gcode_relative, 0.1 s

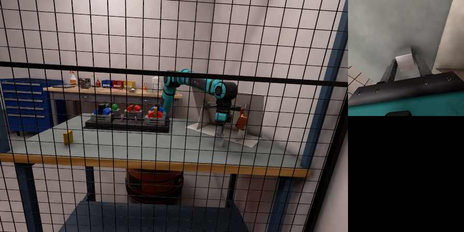R 836 224 52, 0 0 -100, -81 59 0, 50. Base. Camera 1563 -170 346, -95 20 -25, 19 98 6

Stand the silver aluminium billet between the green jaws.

G91 G1 X0.3 Y0.1 Z-0.5 A-0.1 B0.1 C0.5 S9.7
